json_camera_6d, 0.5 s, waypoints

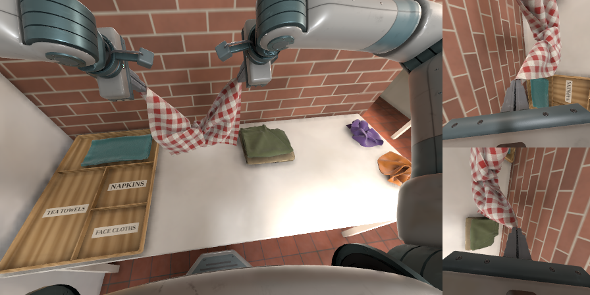R 65 -222 504, -10 -8 99, -11 -99 -9, 2. L -240 -179 471, -11 -9 99, 11 99 10, 2. Base. Head -7 51. Camera 1574, 0 -63 -78
{"right": {"position": [0.065, -0.222, 0.504], "rotation": [-0.989, 0.121, -0.090, -0.112, -0.989, -0.094], "gripper": 0.002}, "left": {"position": [-0.240, -0.179, 0.471], "rotation": [0.988, -0.124, 0.095, 0.115, 0.988, 0.099], "gripper": 0.002}, "base": [0.000, 0.000, 0.000], "head": [-0.114, 0.884]}

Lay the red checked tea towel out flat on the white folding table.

{"right": {"position": [-0.022, -0.168, 0.637], "rotation": [-0.899, 0.340, -0.275, -0.359, -0.933, 0.019], "gripper": 0.000}, "left": {"position": [-0.273, -0.068, 0.555], "rotation": [0.911, -0.318, 0.262, 0.345, 0.937, -0.061], "gripper": 0.001}, "base": [0.000, 0.000, 0.000], "head": [-0.114, 0.884]}
